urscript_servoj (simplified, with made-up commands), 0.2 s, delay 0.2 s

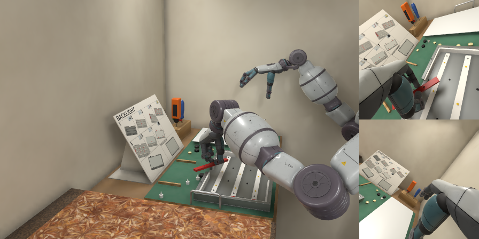R joints 18 31 29 124 46 -82 -6, 585 -482 275, 38 3 -93, 92 8 38, 119, tips 21 -14 152, 30 130 154, 6 130 155. L joints 52 23 -47 96 41 -82 11, 689 14 63, -14 10 -98, -79 58 18, 2, tips 24 -42 133, 27 -74 135, 9 -55 78. Torso joints 554. Base. Camera 444 1195 599, 30 -91 -28, -95 -31 -1
right: servoj([0.3056, 0.5413, 0.5050, 2.1702, 0.8043, -1.4302, -0.1099])
right: rq_move(0)
right: set_thumb([0.021, -0.014, 0.152])
right: set_index([0.030, 0.130, 0.154])
right: set_middle([0.006, 0.130, 0.155])
left: servoj([0.9106, 0.4018, -0.8133, 1.6698, 0.7162, -1.4292, 0.1971])
left: rq_move(251)
left: set_thumb([0.024, -0.042, 0.133])
left: set_index([0.027, -0.074, 0.135])
left: set_middle([0.009, -0.055, 0.078])
set_torso([0.554])
set_base([0.000, 0.000, 0.0000])

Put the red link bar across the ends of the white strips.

right: servoj([0.3057, 0.5419, 0.5037, 2.1707, 0.8022, -1.4312, -0.1089])
right: set_thumb([0.021, -0.013, 0.152])
left: servoj([0.8819, 0.5274, -0.7951, 1.7336, 0.9416, -1.3845, -0.1364])
left: rq_move(255)
left: set_thumb([0.025, -0.047, 0.131])
left: set_index([0.028, -0.069, 0.133])
left: set_middle([0.009, -0.055, 0.079])
